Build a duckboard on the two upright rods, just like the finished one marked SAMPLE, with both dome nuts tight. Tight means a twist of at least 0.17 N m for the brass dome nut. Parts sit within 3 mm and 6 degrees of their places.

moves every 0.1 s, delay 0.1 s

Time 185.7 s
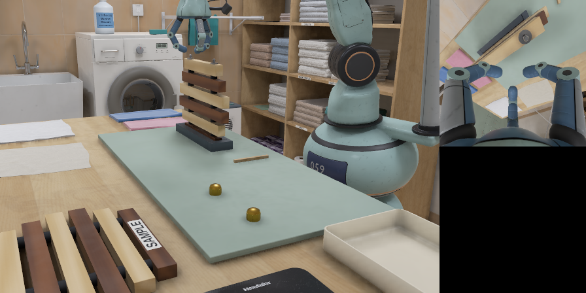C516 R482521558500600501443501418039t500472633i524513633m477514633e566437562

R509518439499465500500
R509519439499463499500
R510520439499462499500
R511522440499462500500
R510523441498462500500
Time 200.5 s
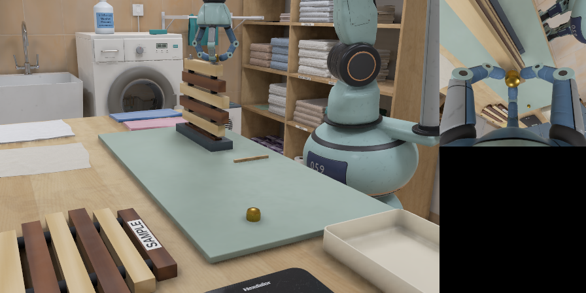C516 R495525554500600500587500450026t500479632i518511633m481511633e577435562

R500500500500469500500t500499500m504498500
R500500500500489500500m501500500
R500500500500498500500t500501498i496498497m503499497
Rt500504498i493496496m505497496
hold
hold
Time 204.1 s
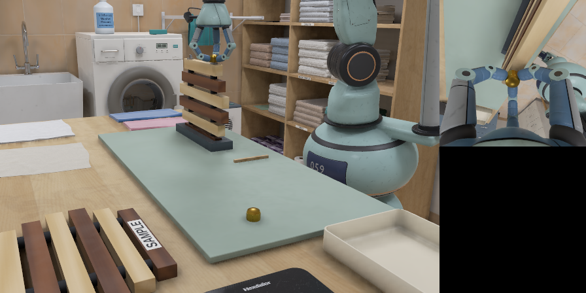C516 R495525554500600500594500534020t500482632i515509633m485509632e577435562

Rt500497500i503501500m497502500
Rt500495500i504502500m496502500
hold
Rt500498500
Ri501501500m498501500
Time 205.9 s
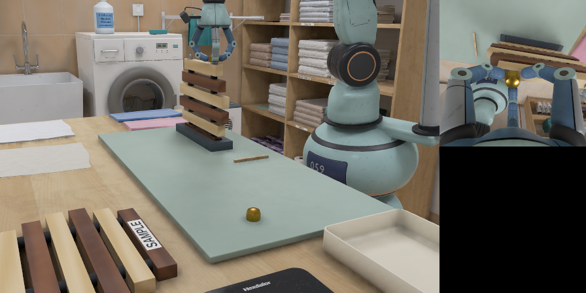C516 R495525554500600500479500598032t500476632i521512633m479512633e577435562

R500500500500445500500
R500500500500446500500
R500500500500445500500
R500500500500445500500
R500500500500445500500
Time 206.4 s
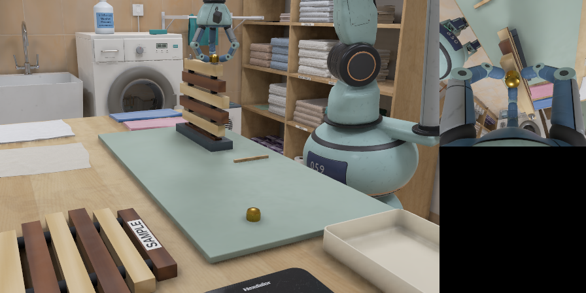C516 R495525554500600500405500531032t500476632i521512633m479512633e577435562

R500500500500445500500
R500500500500444500500
R500500500500444500500
R500500500500445500500
R500500500500445500500
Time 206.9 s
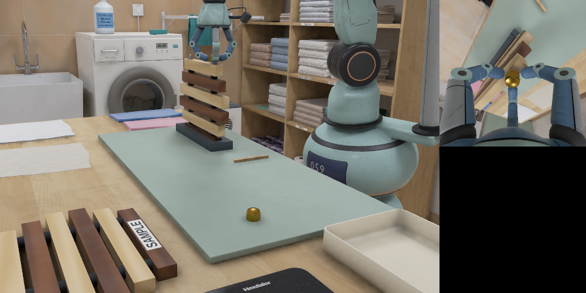C516 R495525554500600500426500433032t500476632i521512633m479512633e577435562

R500500500500445500500
R501500500501445500500
R501500500501444500500
R500500500500444500500
R500500500500445500500
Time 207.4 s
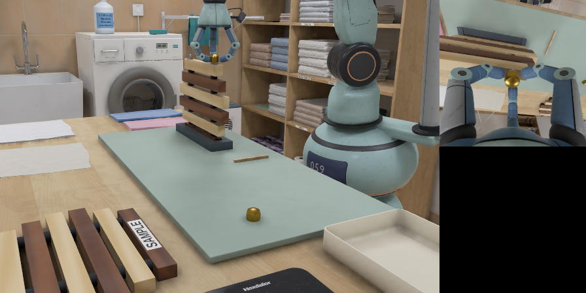C516 R496525554500600500520500402032t500476632i521512633m479512633e577435562

R500500500500445500500
R500500500500445500500t500505500i495497499m504497500
R500500500500444500500
R500500500500448500500i495497500m504498500
R500500500500468500500t500498500i496498500m505498500
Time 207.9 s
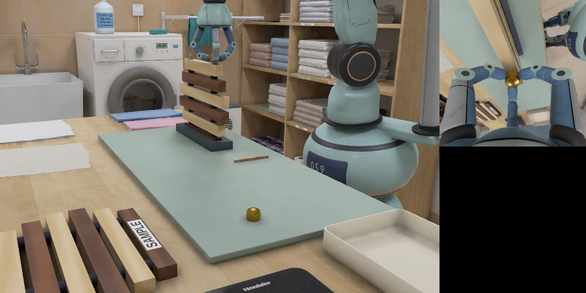C516 R495525554500600500595500468024t500480632i517510632m482510633e577435562

Ri501500500m505498500
Rt500499500i499499499m501500499
R500500500t500503499i496497497m503498497
Rt500506497i492496495m506497495
hold
R500499500500504500500i493496496m507497496
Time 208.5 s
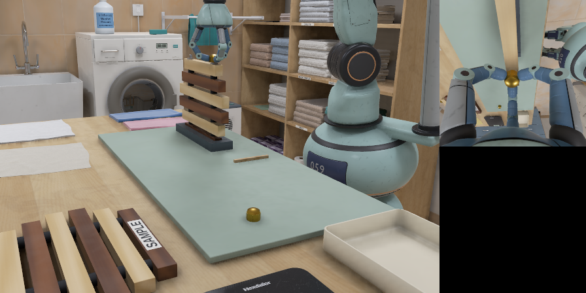C516 R496526554500600500599500486020t500481632i515509632m485509632e577435562

R500499500500523500500
R500499500500544500500
R500499500500553500500t500504498i492496496m506496496
R499499500500554500500m507495496
R499499500500556500500i492496495
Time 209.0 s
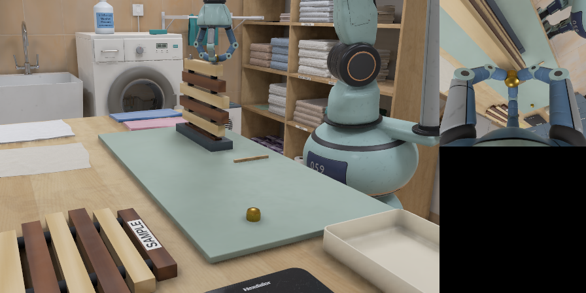C516 R496526554500600500570500429020t500481632i515508632m485509632e577435562

R499499500500556500500
R500499501500556500500
R500499501500555500500
R500499501500555500500
R500500501500555500500
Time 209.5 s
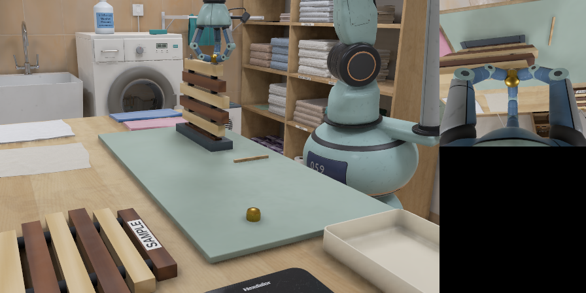C516 R495526554500600500474500404019t500481632i515508632m486508632e577435562

R500500500500555500500
R500500500500555500500
R500500500500555500500
R500500500500556500500
R501499500500555500500
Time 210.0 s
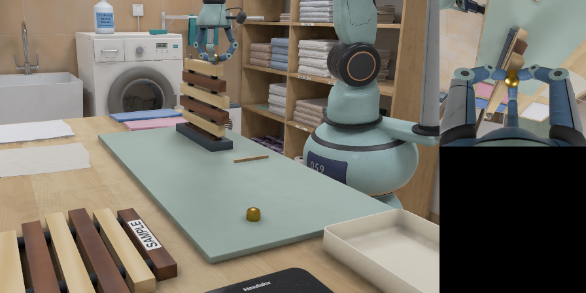C516 R495526554500600500404500474019t500481632i515508632m485508632e577435562

R501499500500555500500
R501499499500556500500
R500499499500556501500
R500499499500556501500
R501499499500555500500
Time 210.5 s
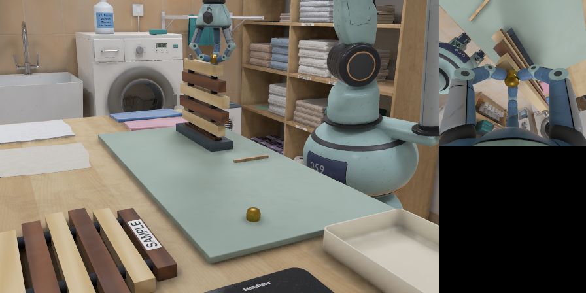C516 R495526555500600500429500570019t500481632i515508632m485508632e577435562

R501499499500555500500
R500500499500555500500
R500500499500555500500
R501499499500555500500
R501499500500555500500i492497495m507496495
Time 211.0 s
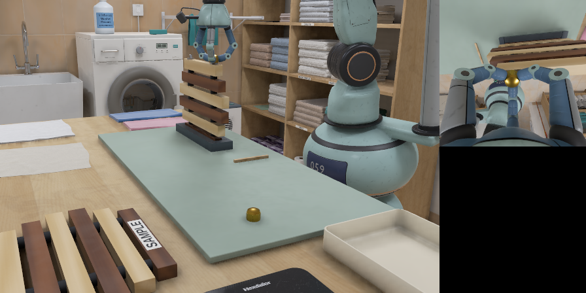C516 R495526554500600500525500597019t500481632i515508632m486509632e577435562

R500500500500555500500
R500500499501555500500
R500499500501552500500t500503498i494498496m505497496
R500499500500532500500t500501499i498499499m502499499
R500500500500512501500t500499500i501500500m499500500
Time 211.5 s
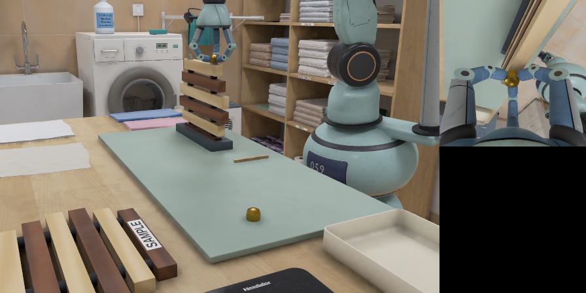C516 R495526554500600500594500534020t500481632i515508632m485509632e577435562

Rt500497500i503501500m498501500
R500500500500500500500t500495500i504502500m496502500
Ri503502500
Rt500499500i503502500m497502500
Rm498501500
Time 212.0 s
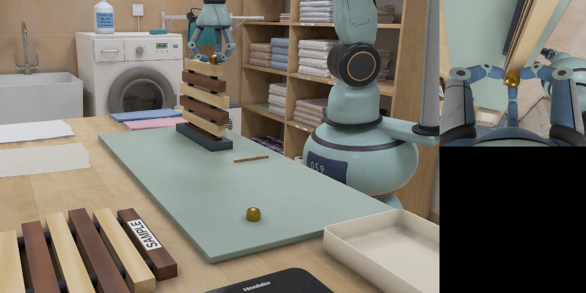C516 R495526554500600500595500530030t500475632i519511632m481511633e577435562

hold
hold
Ri500501500
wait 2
R500500501500477500500
R500500501500454500500
R500500500500445500500
R500500500500445500500
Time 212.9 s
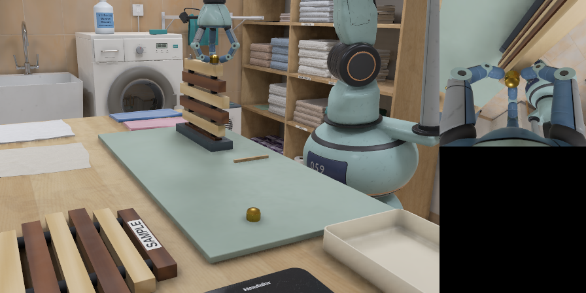C516 R495526555500600500574500567031t500476632i520512632m480512633e577435562

R500499500500444500500t500500501
R500499500500444500500
R500500500500444500500
R500500500500445500500
R500500500500445500500
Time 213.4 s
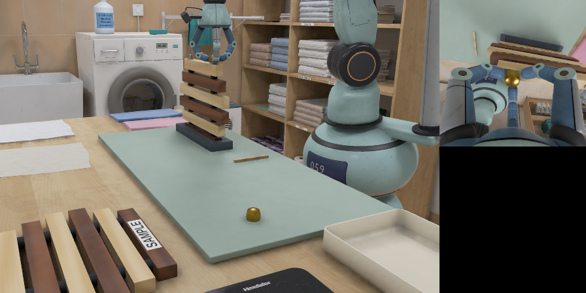C516 R495526554500600500478500597031t500476633i520512632m480512633e577435562

R499500500500446500500
R499501500500445500500
R500501500500445500500
R500500500500445500500
R500499500500444500500
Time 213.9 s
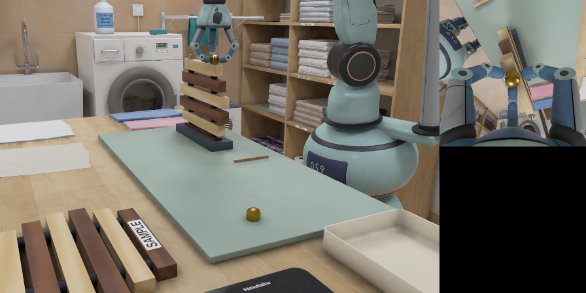C516 R495526554500600500405500531031t500476633i520512632m480512633e577435562

R500500499500444500500
R500500499500445500500
R500500500501445500500
R500500500501445500500
R500500500500445500500
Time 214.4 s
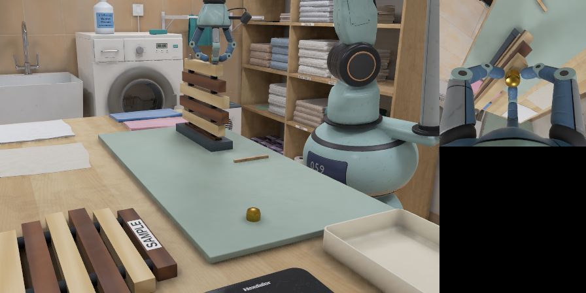C516 R495526554500600500426500433031t500476633i520512632m480512633e577435562

R500500500500444500500
R500500500500445500500
R500500499500445500500
R500500500500445500500
R500500500501445500500
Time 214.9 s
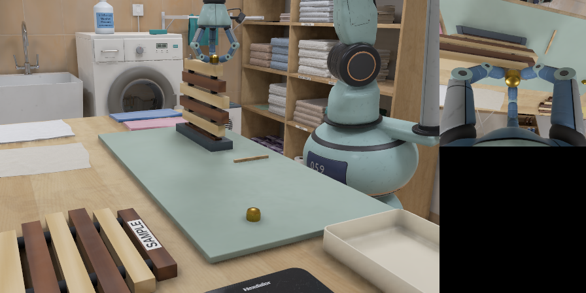C516 R495526554500600500521500402031t500476633i520512632m480512633e577435562

R500500500501445500500
R500500500500444500500t500505500i496497500m504498500
R500500500500445500500
R500500500500449500500t500505500m504498500
R501500500500468500500t500504500i496498500m504497500
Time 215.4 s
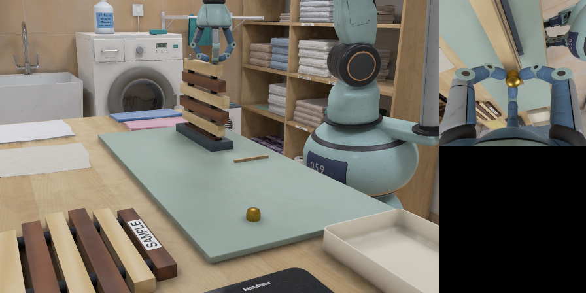C516 R495526554500600500595500468024t500480633i517510633m483510633e577435562

R500500500500489500500t500499500i500501500m504497500
R500500500t500500499i498499499m502499499
R500500500t500503497i496497496m505498496
Rt500504497i494496496m505498496
hold
R500499500500504500500
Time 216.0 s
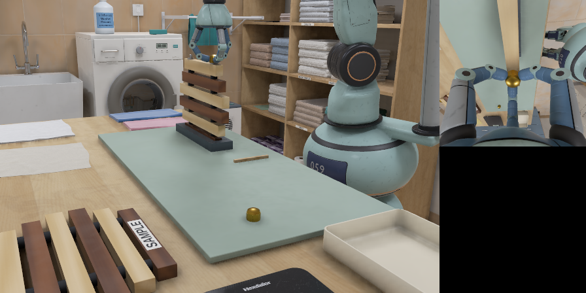C516 R495526554500600500599500486020t500482632i516509632m485508632e577435562

R500499500500523500500
R500499500500544500500
R500499500500554500500i495497497
R500500500500555500500t500504498i494496497m506496496
R500500500500555500500t500505498i493496496
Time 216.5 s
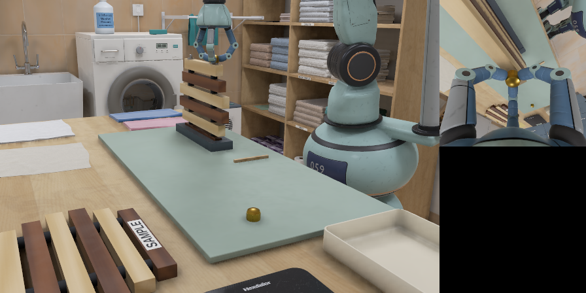C516 R495526554500600500570500429020t500482632i516509632m485509632e577435562

R500499500500555500500i492496496
R500499500500556500500m506496496
R500500500500556500500t500505497
R500500500500555500500m506496495
R500500500500555500500
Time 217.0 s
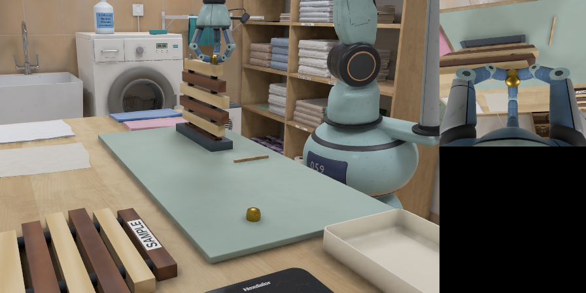C516 R495526554500600500474500403019t500482632i516508632m485509632e577435562

R500500500500555500500
R500500500500556500500
R500500500500556500500
R500500500500555500500
R500500500500555500500
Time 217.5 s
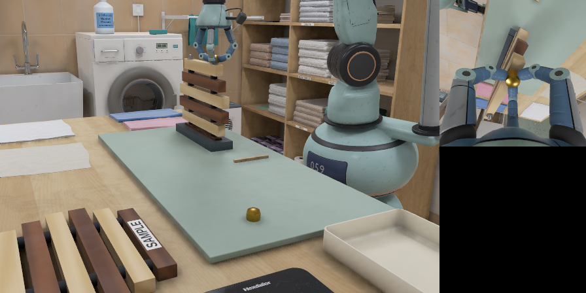C516 R495526554500600500403500474019t500482632i516508632m485509632e577435562

R500500501500555500500
R500500500500556501500
R500499500500556501500
R500499500500556500500
R500500500500556500500
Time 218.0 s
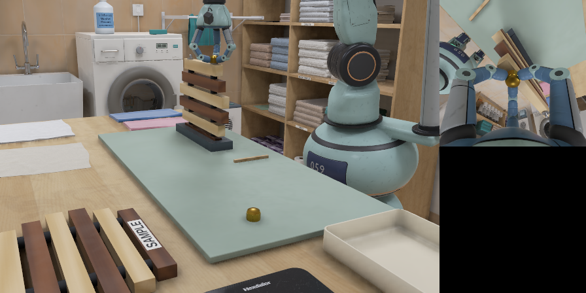C516 R495526554500600500429500570019t500482632i516508632m485509632e577435562

R500500500500555500500
R501500501500555500500
R500500501500555500500
R500500500500555500500m506495496
R500500500500556500500
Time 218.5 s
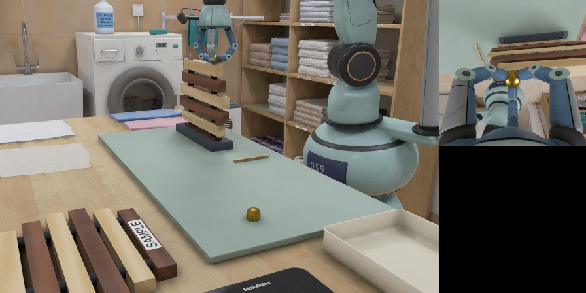C516 R495526554500600500524500597019t500482632i516508632m485508632e577435562

R500499501500556500500
R500499500500556500500
R499499500500552500500t500504498i495498497m505497497
R499500501500533500500t500501499i498499499m502499499
R500500501t500499500i501500500m499500500
